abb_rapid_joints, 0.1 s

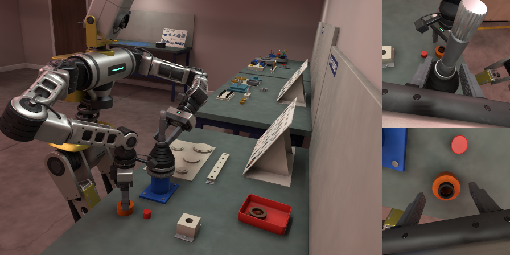R joints 77 69 -109 129 -115 69 36, 296 -258 50, 0 0 -100, 50 -87 0, 80. L joints 75 25 -86 100 -62 49 -53, 350 -102 211, -31 -76 -57, -93 37 0, 50. Torso joints 412. Base. Camera 745 -1009 632, -29 89 -35, 94 33 7
T_ROB_R: MoveAbsJ [76.5,68.8,-109.5,128.9,-115.2,69.2,35.7], vmax, fine, tool0;
T_ROB_R: g_MoveTo 79.8;
T_ROB_L: MoveAbsJ [75.3,24.7,-86.4,99.9,-62.3,49.0,-53.2], vmax, fine, tool0;
T_ROB_L: g_MoveTo 49.8;
Set_torso [411.9];
Set_base [0.0,0.0,0.0];

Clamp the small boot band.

T_ROB_R: MoveAbsJ [74.1,67.3,-110.2,126.7,-117.6,66.9,36.2], vmax, fine, tool0;
T_ROB_L: MoveAbsJ [75.4,24.7,-86.4,100.1,-62.6,48.8,-53.1], vmax, fine, tool0;
T_ROB_L: g_MoveTo 48.6;
